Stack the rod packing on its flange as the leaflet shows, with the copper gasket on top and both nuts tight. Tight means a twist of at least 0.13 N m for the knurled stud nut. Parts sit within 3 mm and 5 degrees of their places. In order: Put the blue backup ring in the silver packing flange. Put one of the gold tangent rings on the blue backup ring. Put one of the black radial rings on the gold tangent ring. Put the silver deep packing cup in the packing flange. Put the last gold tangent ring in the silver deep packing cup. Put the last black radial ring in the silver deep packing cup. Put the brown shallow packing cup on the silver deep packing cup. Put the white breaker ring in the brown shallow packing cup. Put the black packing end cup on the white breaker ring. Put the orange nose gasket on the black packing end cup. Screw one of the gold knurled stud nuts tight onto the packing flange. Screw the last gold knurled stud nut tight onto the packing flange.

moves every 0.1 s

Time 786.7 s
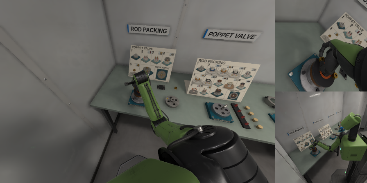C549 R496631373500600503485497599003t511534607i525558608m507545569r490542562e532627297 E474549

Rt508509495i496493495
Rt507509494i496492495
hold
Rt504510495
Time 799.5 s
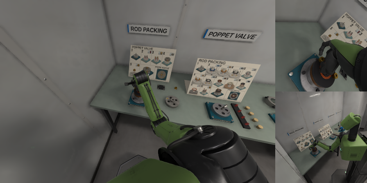C549 R496632373500600502485498599007t507532606i529562608m507545569r490542562e532627297 E474549

Rt500507499i499493498
Rt506510498i495490497
Rt507511497i494490496
Rt508508497i496493497
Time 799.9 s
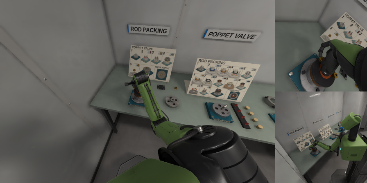C549 R496632373500600503485497599001t507535607i527557608m507545569r490542562e532627297 E474549

hold
Rt509507496i496493496
Rt509508496i495494496
Rt509508495
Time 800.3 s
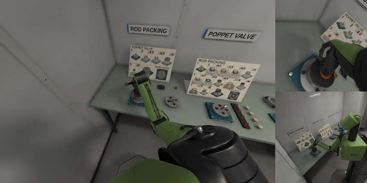C549 R496632373500600503485497599003t511534607i525558608m507545569r490542562e532627297 E474549

Rt508509495i495493496
Rt507509494
Rt507509494
Rt505510495
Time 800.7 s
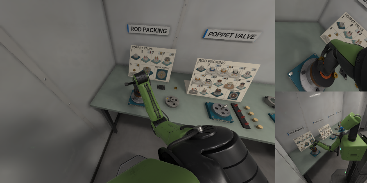C549 R496632373500600503485497599005t518533607i519560609m507545569r490542562e532627297 E474549

Rt502499499i499502499
Rt501498499i499505499
R499500500t499498499
Rt495499499i503502500
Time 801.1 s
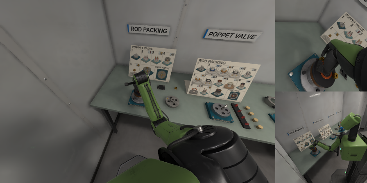C549 R496632373500600502485498599009t519531606i518564608m507545569r490542562e533627297 E474549

Rt490500500i508499500
Rt489502500i511496500
Rt492503500i508495500
Rt498505499i502494499
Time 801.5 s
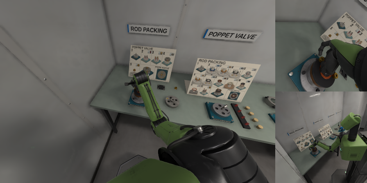C549 R496632373500600502485498599005t507532606i529560608m507545569r490542562e532627297 E474549

Rt503509499i496491498
Rt507511497i494490496
Rt507508498
Rt508508497
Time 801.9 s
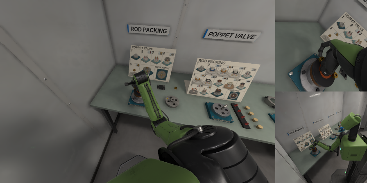C549 R496632373500600503485497599001t509535607i527556608m507545569r490542562e532627297 E474549

Ri495493496
Rt508508496i495494496
Rt508508495i494494495
Rt508509495i495493495
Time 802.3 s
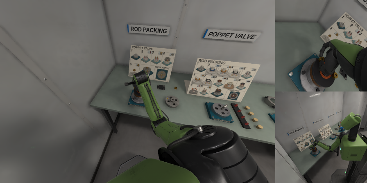C549 R496632373500600503485497599004t514533607i523560609m507545569r490542562e532627297 E474549

Rt507509495i496492495
Rt506509495
hold
Rt501499499i499500499
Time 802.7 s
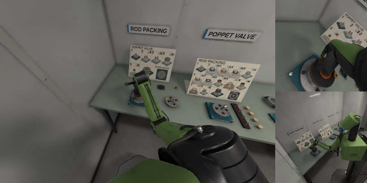C549 R496632373500600503485497599005t519532607i518560608m507545569r490542562e532627297 E474549

Rt501498499i499504499
Rt500498499
Rt497499500i502503500
Rt493500500i507501500
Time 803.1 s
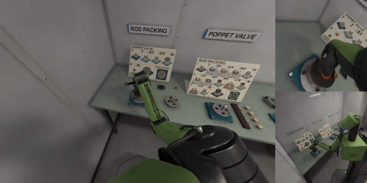C549 R496632373500600502485498599009t519530606i518564608m507545569r490542562e533627297 E474549

Rt489501500i511498500
Rt489502500i509496500
Rt494504500i504495500
Rt501508499i498492498
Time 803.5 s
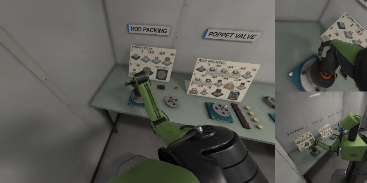C549 R496632373500600502485498599004t506533606i529560608m507545569r490542562e532627297 E474549

Rt506511497i494490496
Rt508509497i494491496
Rt508508497i496493497
hold
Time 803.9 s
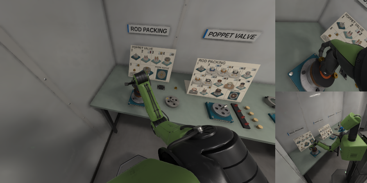C549 R496632373500600503485497599002t509534607i526557608m507545569r490542562e532627297 E474549

Rt508508496i496493496
Rt508508495
Rt509508495i495493496
Ri495493496
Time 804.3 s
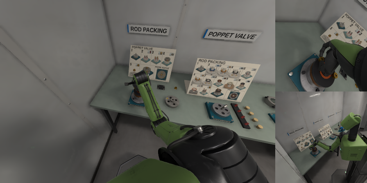C549 R496632373500600503485497599004t514533608i523559609m507545569r490542562e532627297 E474549

Rt508509494i496492495
Ri498491495
Rt502500499i499500499
Rt501499499i499502499
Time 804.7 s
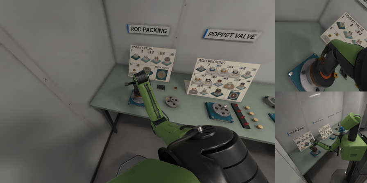C549 R496632373500600503485497599006t519532607i518561608m507545569r490542562e532627297 E474549

Rt501498499i499505500
Rt499498499i500504500
Rt495499500i505502500
Rt490501500i510498500
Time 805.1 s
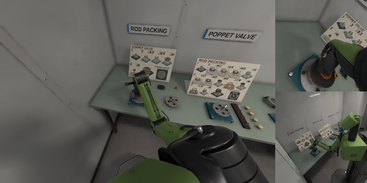C549 R496632373500600502485498599010t516530606i521565608m507545569r490542562e532627297 E474549

Rt488502500i511496500
Rt491503500i506495500
Rt498506499i500493498
Rt505509498i495491497
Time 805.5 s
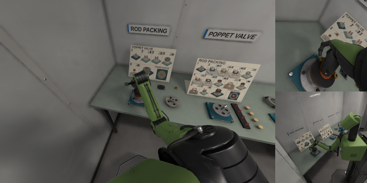C549 R496632373500600502485498599002t507534606i528558607m507545569r490542562e532627297 E474549

Rt508511497i494490496
Rt508508497
hold
Rt508507496i495493496
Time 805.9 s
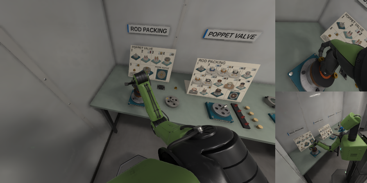C549 R496632373500600503485497599002t509534607i527557608m507545569r490542562e532627297 E474549

Rt508508496
Rt508508495
Rt508509495i496492495
Rt508509495
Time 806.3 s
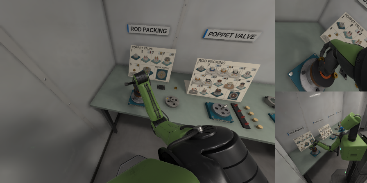C549 R496632373500600503485497599005t515533607i521560609m507545569r490542562e532627297 E474549

hold
Rt505510495i500491495
Rt502499499i499501499
Rt501498499i499504499
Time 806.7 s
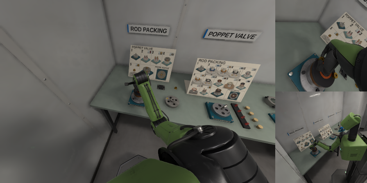C549 R496632373500600503485498599006t519532607i518561608m507545569r490542562e532627297 E474549

Rt500498499i499505499
Rt497499499i503503500
Rt492500500i508500500
Rt489502500i511497500
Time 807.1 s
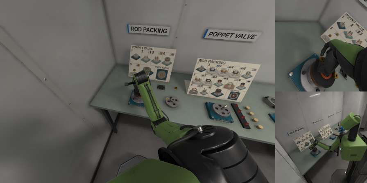C549 R496632373500600502485498599009t514530606i524564608m507545569r490542562e532627297 E474549

Rt489502500i508496500
Rt496505500i503494500
Rt502508499i497491498
Rt507511497i494489496
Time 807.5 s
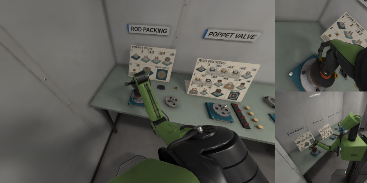C549 R496632373500600502485498599001t507535607i527556607m507545569r490542562e532627297 E474549

Rt508508497
hold
Rt508507496i495493496
Rt508508496i495494496
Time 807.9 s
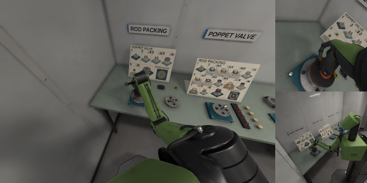C549 R496632373500600503485497599002t510534607i526557608m507545569r490542562e532627297 E474549

Rt508508496
Rt508509495i496493495
Rt508509495i496492495
hold
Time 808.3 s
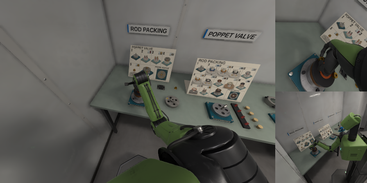C549 R496632373500600503485497599005t516533607i521560609m507545569r490542562e532627297 E474549

Rt506510495i498491495
Rt502499499i498500499
Ri499503499
Rt501498499i499505499
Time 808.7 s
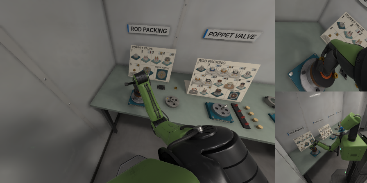C549 R496632373500600502485498599007t519531607i518562608m507545569r490542562e532627297 E474549

Rt498498499i501504500
Rt494499499i506501500
Rt489501500i510498500
Rt489503500i510496500
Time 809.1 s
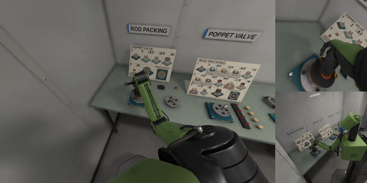C549 R496632373500600502485498599009t511530606i526564608m507545569r490542562e532627297 E474549

R500500500t493504500i505495500
Rt500507499i499492498
Rt506510498i495490497
Rt507511497i494490496
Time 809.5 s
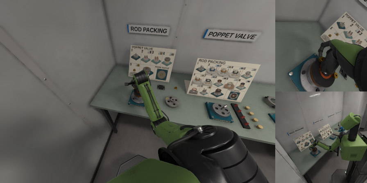C549 R496632373500600503485498599001t507535607i527556607m507545569r490542562e532627297 E474549

Rt508508497i496493497
hold
Rt509507496i496493496
Rt509508496i495494496
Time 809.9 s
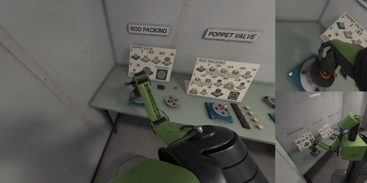C549 R496632373500600503485497599002t510534607i527557608m507545569r490542562e532627297 E474549

Rt509508495i494494495
Rt509509495i495493495
Ri496492495
Rt506509495
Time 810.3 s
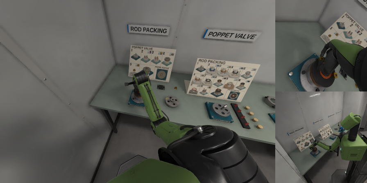C549 R496632373500600503485497599005t517533607i520560609m507545569r490542562e532627297 E474549

hold
Rt502499499i499501500
Rt501498499i499504500
Rt500498499i500505500
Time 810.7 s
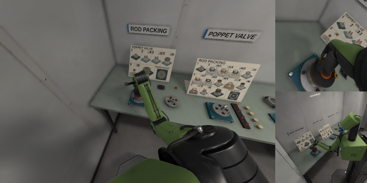C549 R496632373500600502485498599008t519531606i518563608m507545569r490542562e532627297 E474549

Rt496499500i504503500
Rt490500500i508499500
Rt488502500i511496499
Rt490503500i507495500
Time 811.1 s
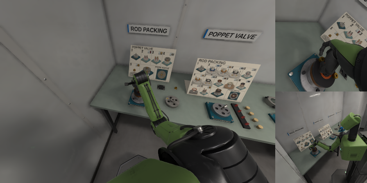C549 R496632373500600502485498599007t508531606i528562608m507545569r490542562e532627297 E474549

Rt498505500i502494499
Rt504509498i496491497
Rt507511497i494490496
Rt508508497
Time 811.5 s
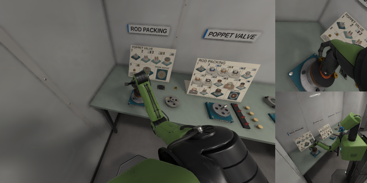C549 R496632373500600502485498599001t508535607i527556607m507545569r490542562e532627297 E474549

hold
Rt508507496i495493496
Rt508508496i495494496
Rt508508495
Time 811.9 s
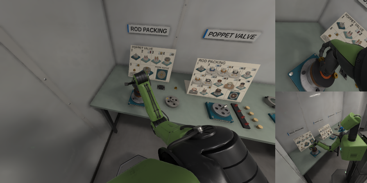C549 R496632373500600503485497599003t512533608i524559609m507545569r490542562e532627297 E474549

Rt508509495i496493495
Rt507509494i496492495
Rt507509494
hold
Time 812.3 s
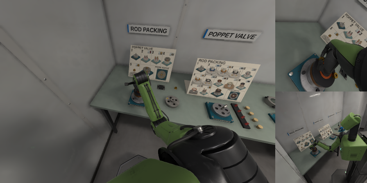C549 R496632373500600503485497599004t518533607i519560608m507545569r490542562e532627297 E474549

Rt501499500i499501500
Rt501498500i499504500
Rt500497500i499505500
Rt498498500i502504500
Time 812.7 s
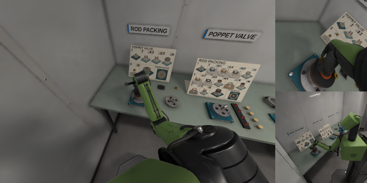C549 R496632373500600502485498599008t519531607i518563608m507545569r490542562e533627297 E474549

Rt493499500i507501500
Rt488501500i510498500
R500500500t488502500i509496500
Rt494504499i504495499
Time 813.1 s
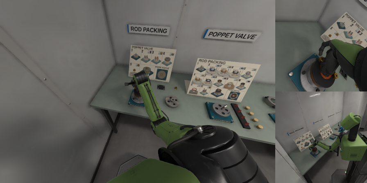C549 R496632373500600502485498599007t506531607i529562608m507545569r490542562e532627297 E474549

Rt502508498i499492498
Rt507511497i495490496
Rt509509498i495491497
hold
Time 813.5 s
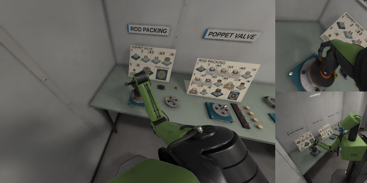C549 R496632373500600503485497599001t509535607i528556608m507545569r490542562e532627297 E474549

Rt508507497i495493496
Rt508507496
Rt508508495i494494495
Rt508508495
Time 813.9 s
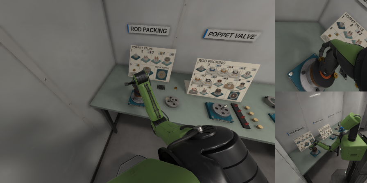C549 R496632373500600503485497599003t513533608i524558609m507545569r490542562e532627297 E474549

Rt508509494i495493495
Ri497492495
Rt506509494
Rt502499499i499500499
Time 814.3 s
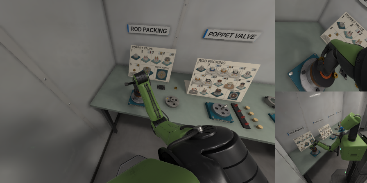C549 R496632373500600502485498599005t518533607i518560608m507545569r490542562e532627297 E474549

Ri500502500
Rt501497499i499505500
Rt500498499i501505500
Rt495499500i505502500
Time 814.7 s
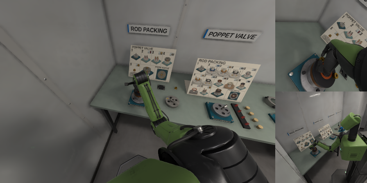C549 R496632373500600502485498599009t519530606i518564608m507545569r490542562e533627297 E474549

Rt490501500i509498500
Rt488502501i510496500
R500500500t492503500i506495499
Rt499506499i501494498
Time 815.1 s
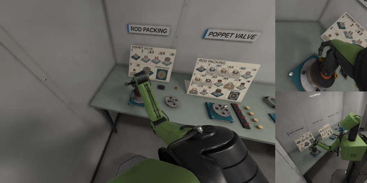C549 R496632373500600502485498599005t506532607i529560608m507545569r490542562e533627297 E474549

Rt505509498i496491497
Rt507511497i494490497
Rt508508498
Rt508508497
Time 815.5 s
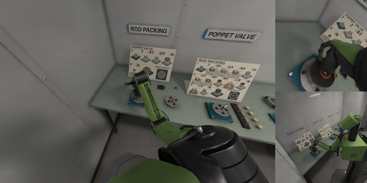C549 R496632373500600503485497599001t508535608i527556608m507545569r490542562e532627297 E474549

Rt508507496i495494496
Rt509508495
Ri495494495
Rt508509494i496493495
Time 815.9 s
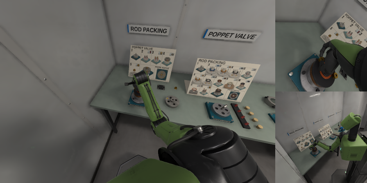C549 R496632373500600503485497599004t513533608i523559609m507545569r490542562e532627297 E474549

Rt508509494
Ri498491495
Rt506510495
Rt503499499i498501499
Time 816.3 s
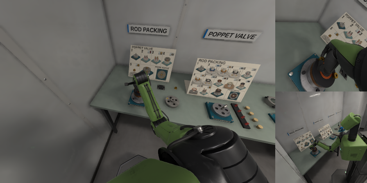C549 R496632373500600503484497599005t517532607i518560608m507545569r490542562e532627297 E474549

Rt503498499i499504500
Rt502498499
Rt497499499i503503500
Rt492500500i508500500
